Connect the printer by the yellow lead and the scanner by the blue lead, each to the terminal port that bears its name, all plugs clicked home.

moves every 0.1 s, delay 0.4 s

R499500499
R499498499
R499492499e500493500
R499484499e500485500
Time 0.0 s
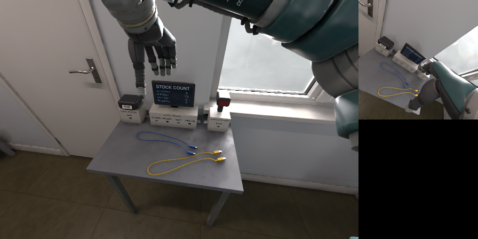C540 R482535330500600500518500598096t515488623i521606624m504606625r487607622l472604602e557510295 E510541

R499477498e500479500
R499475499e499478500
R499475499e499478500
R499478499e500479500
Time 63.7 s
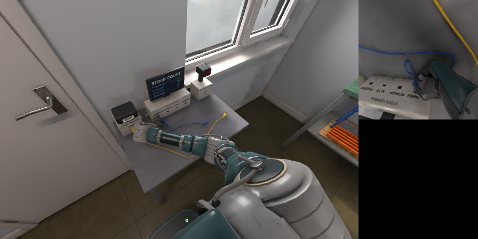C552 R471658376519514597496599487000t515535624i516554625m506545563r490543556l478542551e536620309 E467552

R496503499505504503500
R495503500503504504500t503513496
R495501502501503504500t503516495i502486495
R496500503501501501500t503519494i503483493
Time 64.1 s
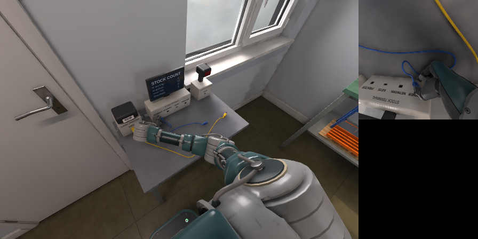C552 R471657377520513597494599488000t514535624i516553625m506545563r490543556l478542551e536620309 E467552

R496500504502500499500t502521492i504481491
Rt502523491i504477489
Rt502525489i505475487
Rt502527488i505474486
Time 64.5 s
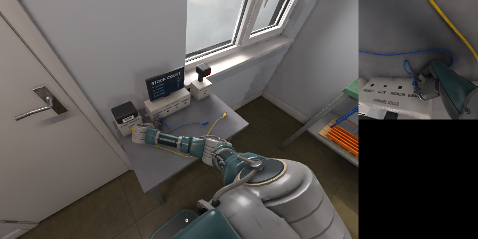C552 R470658377525510596489599493000t515535624i516553625m506545563r490543556l478542551e533621308 E467552

hold
R498498502t502527488i505473486
R497497503t502528487i505472485
R496497504
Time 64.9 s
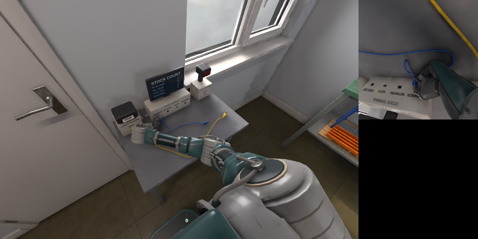C552 R469658378526508596490599494000t516536624i517553625m506545563r490543556l478542551e532621309 E467552

R495497505
R495496506
R495497506
R495497505
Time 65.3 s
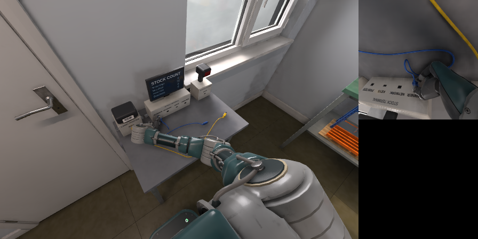C552 R469658378526508596490599494000t516536624i517553625m506545563r490543556l478542551e532621309 E467552

hold
hold
R498497502
R500498500
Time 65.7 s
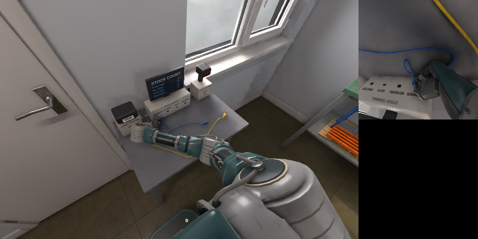C552 R469658379526509596490599494000t516536624i517553625m506545563r490543556l478542551e530621309 E467552

R500498500
hold
R499498500
Rt501528487i505471484
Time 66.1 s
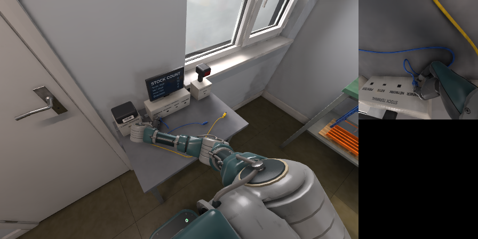C552 R469658379526509596490599494000t516536624i517554625m506545563r490543556l478542551e530621309 E467552

Rt501521491i504477489
Rt500507498i501492497
Rt501500500i500501500
Rt501499500i500501500
Rt500498500i500501500
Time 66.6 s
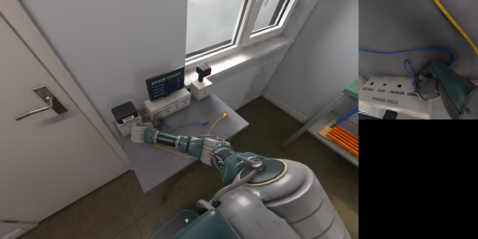C552 R469658378525509596490599494000t515536624i517554625m506545563r490543556l478542551e532621309 E467552

Rt500498500i500501500
Rt500494500i499507499m500500502r500499501l500499501
Ri499510499r500500503l500500503
Rt500497500m500499507r500499504l500499503
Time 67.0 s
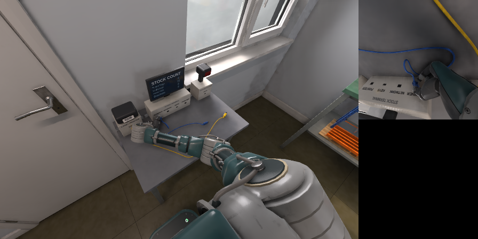C552 R469657378525508596489599494001t515535624i517556626m506545563r490543556l478542551e532621309 E467552

Ri499503500m500499504r500497504l501498506
R500499497m500499507r500498505
R498498492m500500505r500499505l500500503
R497496487m500500505l500500502
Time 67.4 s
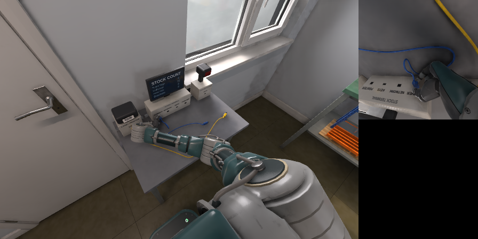C552 R469657378525508596489599494009t515530624i516562625m506545564r490542557l478541552e532621309 E467552

R498492483500501501500r500500502
R501488483499502503500
R505485485498505507500r500500501l501500501
R508483489497508511500
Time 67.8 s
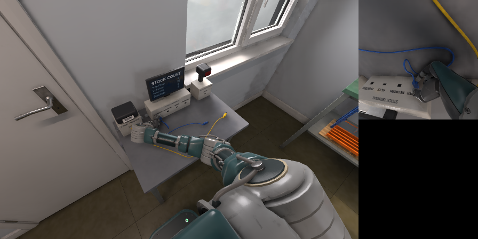C552 R469657377525508596489599494010t515529624i515565625m506543572r490540563l478539558e532621308 E467552

R513482493497510513500
R519482496497511514500
R525482498497511515500
R528484500496511515500
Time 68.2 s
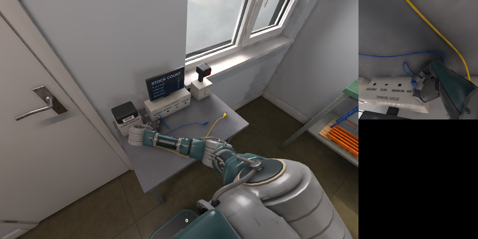C552 R470653371528512595484598493010t515529624i515565625m506543574r490540566l478539559e534622307 E467552

R530486502496511515500e524501492
R532487504496511515500
R535489505496511515500t500504499i500495499m500500499r500500499l500500499
R537490507497511515500t500501500i500499500m500501500r500501500
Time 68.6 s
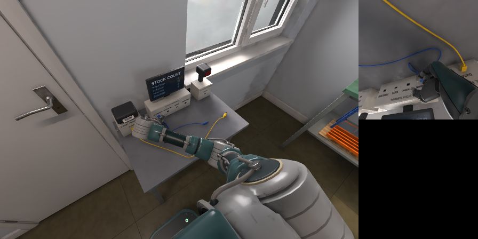C552 R478646369538523589463592492010t515529624i515565625m506543574r490540566l479539560e541622305 E467552

R539491508497511515500t500504499i500496499m500500499r500500499l500500499
R540492510496510515500t500497501i500502501m500500501r500500501l500500501
R541494509496510515500l500500501e528496486
R542496508496511515500i500503501
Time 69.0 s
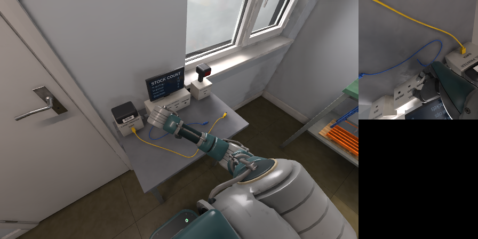C552 R492641370545539581442581494009t515530624i515564625m506543574r490540566l479539560e552622302 E467552

R542497507496511514500
R543497508496511514500
R543499508496511515500
R544501509497511515500e515499482
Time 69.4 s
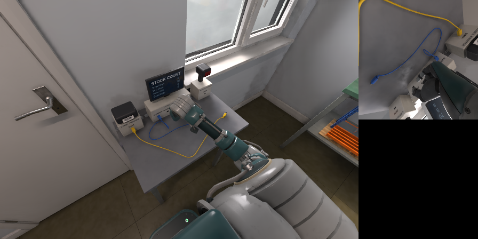C552 R508639374546553571424565500009t515530624i515564625m507543574r490540566l479539560e564620297 E467552

R544501511497511515500e510501484
R544502512496511515500e507500489
R542503511496511515500
R541506510496510515500
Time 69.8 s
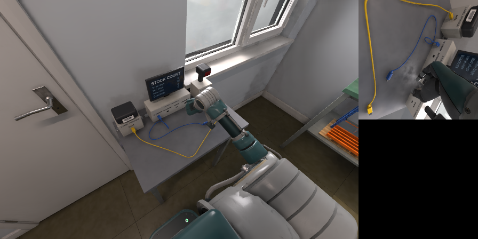C552 R527639378543568560412547509011t515528624i515565626m507543574r490540566l478539560e574618290 E467552

R540507511497510514500
R541508511496511514500
R539510512496511515500
R536512512496511515500i500501500
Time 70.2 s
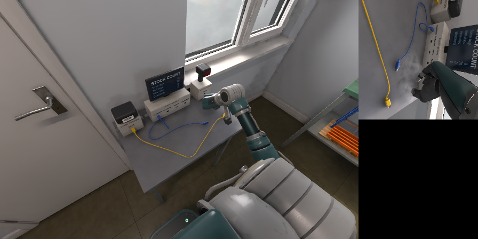C552 R545640383535580549406528522011t515528624i515565626m507543574r490540566l478539560e578618285 E467552

R530514511496511515500e493501510
R524515509497511514500
R514513505497509512500
R507509502498507510500
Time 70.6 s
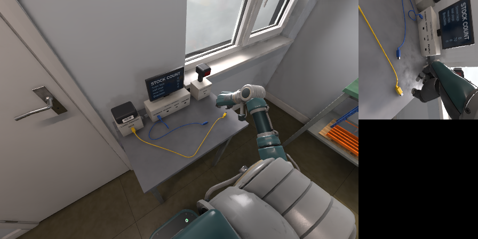C552 R561644388523589539407508535011t515528624i515565626m507543574r490540566l478539560e579618285 E467552

R501504500499505506500
hold
hold
R500499498
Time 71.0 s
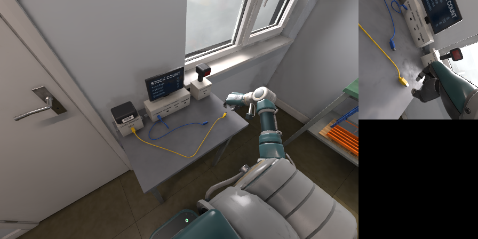C552 R571651391509594532413492549012t515528624i516566626m507543574r490540566l478539560e576618288 E467552

hold
hold
R495505495505499496500
R490511492511499493500
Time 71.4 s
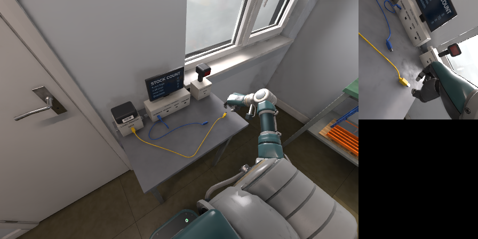C552 R572652392505595530416487553012t515528624i516566626m507543574r490540566l478539560e575619288 E467552

R488515491514499491500
R490517492514499491500
R492519493513499491500
R495518494513499492500
R498512496511499493500
